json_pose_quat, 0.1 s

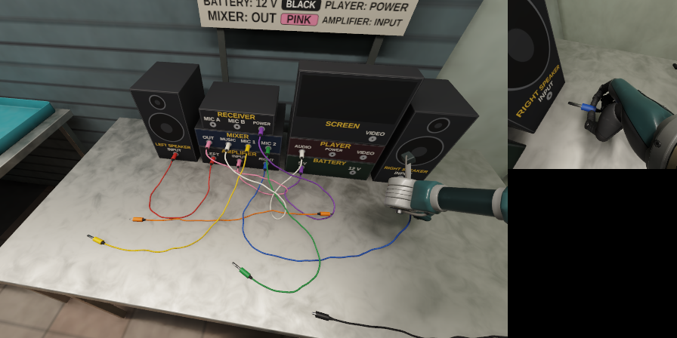R 512 -508 45, 49 -13 -86, -27 -96 0, 2, tips 17 34 106, 19 57 108, 7 45 62, -10 43 56, -22 42 51. Base. Camera 131 -10 651, 67 -3 -74, -5 -100 0
{"arm": {"position": [0.512, -0.508, 0.045], "rotation": [0.034, 0.955, -0.132, 0.264], "gripper": 0.002, "thumb": [0.017, 0.034, 0.106], "index": [0.019, 0.057, 0.108], "middle": [0.007, 0.045, 0.062], "ring": [-0.010, 0.043, 0.056], "little": [-0.022, 0.042, 0.051]}, "base": [0.000, 0.000, 0.000]}

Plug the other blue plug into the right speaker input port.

{"arm": {"position": [0.540, -0.522, 0.030], "rotation": [0.027, 0.958, -0.106, 0.266], "gripper": 0.000, "thumb": [0.019, 0.050, 0.097], "index": [0.021, 0.042, 0.099], "middle": [0.007, 0.044, 0.063], "little": [-0.021, 0.041, 0.051]}}
